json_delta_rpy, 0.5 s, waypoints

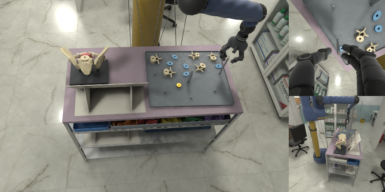R 715 -142 1037, 0 0 -100, -96 -27 0, 30, tips 0 -27 177, 15 25 178, -15 26 178. Base. Camera 1012 -1221 2159, -34 38 -86, 67 74 6

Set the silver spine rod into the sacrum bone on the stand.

{"arm": {"position": {"x": -1.5, "y": -0.3, "z": -51.3}, "rotation": {"roll": 0.1, "pitch": -0.3, "yaw": 0.0}, "grip": 0.20, "thumb": {"thumb_x": 0.0, "thumb_y": -0.1, "thumb_z": 0.0}, "index": {"index_x": 0.0, "index_y": 0.1, "index_z": -0.1}, "middle": {"middle_x": 0.0, "middle_y": 0.5, "middle_z": -0.1}}}
